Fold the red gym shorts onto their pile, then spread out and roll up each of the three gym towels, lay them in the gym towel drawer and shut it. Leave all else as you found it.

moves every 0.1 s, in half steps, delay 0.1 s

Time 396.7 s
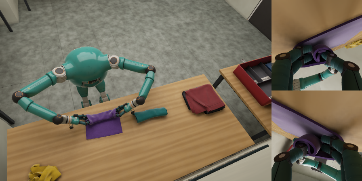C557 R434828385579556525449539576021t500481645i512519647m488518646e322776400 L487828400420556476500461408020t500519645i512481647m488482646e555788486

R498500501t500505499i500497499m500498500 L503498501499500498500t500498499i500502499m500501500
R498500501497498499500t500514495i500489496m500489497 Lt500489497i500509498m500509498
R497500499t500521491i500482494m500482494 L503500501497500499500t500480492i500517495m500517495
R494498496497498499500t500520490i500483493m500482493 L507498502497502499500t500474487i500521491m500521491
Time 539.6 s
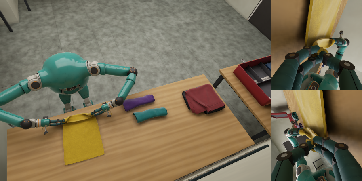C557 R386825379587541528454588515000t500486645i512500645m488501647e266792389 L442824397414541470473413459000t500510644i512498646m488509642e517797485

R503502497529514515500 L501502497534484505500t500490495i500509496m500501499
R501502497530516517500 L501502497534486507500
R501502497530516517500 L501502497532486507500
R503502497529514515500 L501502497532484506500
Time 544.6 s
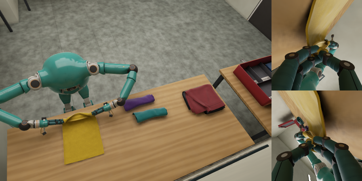C557 R385821377590533529457581539000t500486645i512501645m488500647e266784389 L444820395411533469490419443000t500510645i512497647m488508643e517786484

R499494503471486485500 L501496502468512494500
R497498503469488486500e495522504 L499496503468512493500e499520504
R499496504467488486500e492526503 L499496503466512489500e501530508
R499496504466488489500e493530505 L499498504466512489500e501530508
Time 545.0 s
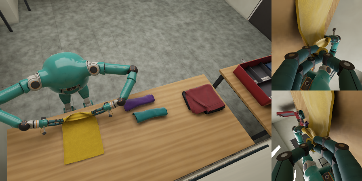C557 R385820377590531530464592515000t500486645i512501645m488500647e265788390 L443819396410530470481408466000t500510645i512497647m488508643e517790485

R499496504466490489500e494532506 L499496504466512489500e500534506
R497496503466490489500e494536506 L497494503466512489500e499540509
R497496503468488488500e496544506 L497496503466510489500e497542503
R499496503466488489500e498550505 L499496503466510489500e496546506
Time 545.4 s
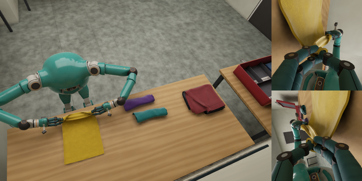C557 R385819378590531530471595488000t500486645i512502645m488499647e264795391 L443818397410530470471405492000t500510645i512496647m488508643e517798486

R499498504466488487500e500552506 L499498504466512489500e494548502
R499498504466488487500 L499498504466512489500
R498498505466490489500 L498498505466512489500
R498496505466490489500 L498496505466512489500
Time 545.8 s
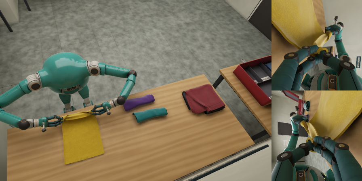C557 R384819379590530530482591462000t500486645i512502645m488499646e264805393 L443817398410530470463409519000t500510645i512495647m488508643e516807487

R499494503468488488500i500491496 L498496505466512489500
R499496503468488488500 L499496503466510489500
R499496503466488489500 L499496503467510491500
R499496504466488489500 L499496503466512489500
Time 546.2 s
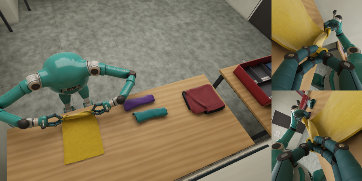C557 R384818380591530530494579439000t500486645i512502646m488499646e264809393 L442816399410530469458421545000t500510645i512495647m488508643e515810488

R499498504466488487500 L499498504466512489500
R497498503466488487500 L499498504466512489500
R497496503466490489500 L498496505466512489500
R498496505466490489500 L497496503466512489500
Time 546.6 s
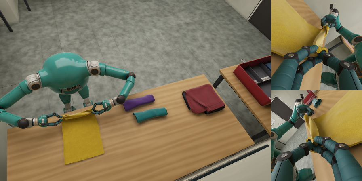C557 R384817380591530530506561421000t500486645i512502646m488499646e264814394 L442816400409530470458439567000t500510645i512495647m488508643e514815488

R498496505466488489500 L497496503466510489500
R499496503466488489500 L499496504466510489500
R499496503468488488500 L499496504466512489500
R499498504468488488500 L499498504466512489500
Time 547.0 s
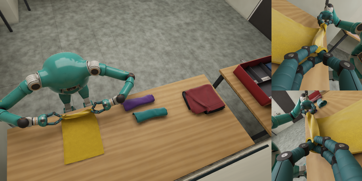C557 R383816381591530530518538409000t500487645i512502646m488499646e265818395 L442815401409530469460462583000t500510645i512495647m488508643e513819488

R498498505468490488500 L498498505469510490500
R498498505468490488500 L498498505469510490500
R498498505469490490500 L498496505469510490500
R498498505469490490500 L498496505469510490500
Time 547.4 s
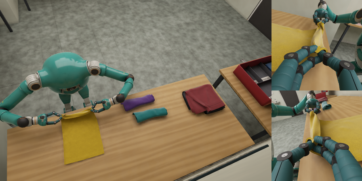C557 R383816382591529530528513405000t500487645i512502646m488499646e267823396 L441814402409529470465487593000t500510645i512495648m488508643e512823487

R498498505467490491500 L498498505468510488500
R498498505469490490500 L498498505468512488500
R498496505468490488500 L499498504468512488500
R498498505468488488500 L499498504469510490500
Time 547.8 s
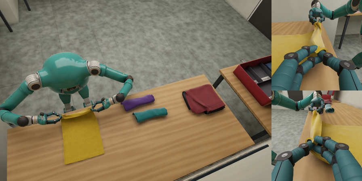C557 R383815383591529530534487407000t500487645i512502646m488499646e268827397 L441814403409530470472512595000t500510645i512495648m488508643e510827487

R498498505469488490500 L498498505469510490500
R499496504469490490500 L498498505469510490500
R498498505468490488500 L497496503468510488500
R498498505468490488500 L498498505468510488500
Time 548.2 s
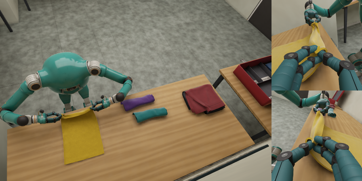C557 R382814384591529530540463416000t500487645i512502646m488498646e270831397 L441813404409529470481537591000t500510645i512495648m488508643e508831486

R498498505469490490500 L498498505469510490500
R499498504467490491500 L499498504469510490500
R499498504466490489500 L499498504466512489500e495510498
R498498505469490490500 L498498505468512488500
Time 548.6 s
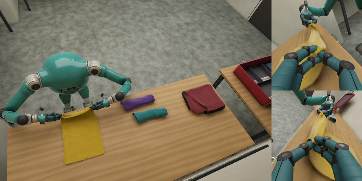C557 R382814385591529530542440432000t500487645i512502646m488498646e272834398 L440813405409529469492559580000t500510645i512495648m488508643e506835485

R498498505469490490500 L498496505469510490500
R498496505469488490500 L498496505469510490500
R498496505468488488500 L498498505469510490500
R499498504468490488500 L498498505468510488500
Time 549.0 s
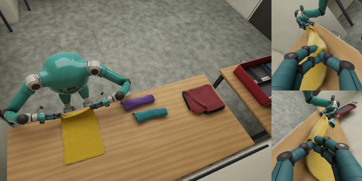C557 R381813386591529530541423451000t500487645i512502646m488498646e274838399 L440813406409529470503577564000t500510645i512495648m488508643e505837484

R499498504469490490500 L498498505468510488500
R498496505469490490500 L498498505469510490500
R498498505468490488500 L499498504467510491500
R498500505469490490500 L499498504468512488500
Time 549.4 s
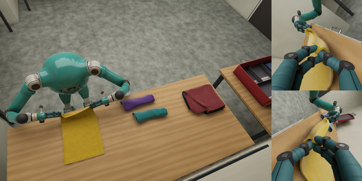C557 R381813387591529530537410475000t500487645i512503646m488498646e276841399 L439812407409529469514589543000t500510645i512495648m488508643e503840483

R497498503471490491500 L498498505471510489500
R499498503481494494500 L499498503481506494500
hold
hold
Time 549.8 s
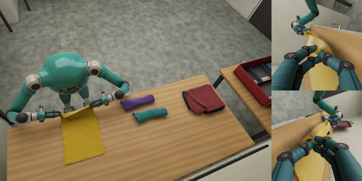C557 R381812388591529530533406493000t500487645i512503646m488498646e278843400 L439812408409529469522594525000t500510645i512495648m488508643e501843482

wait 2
Le512486510
Le530458525
Le541438536
Le541430536
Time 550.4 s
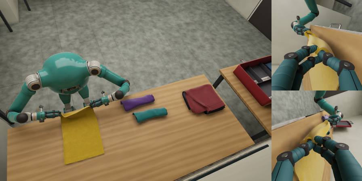C557 R381812388591529530533406493000t500487645i512503646m488498646e278843400 L439812408409529470522594525000t500510645i512494648m488508643e504839485

Le535428532
L500500500e532426529
Le526426525
Le522426520
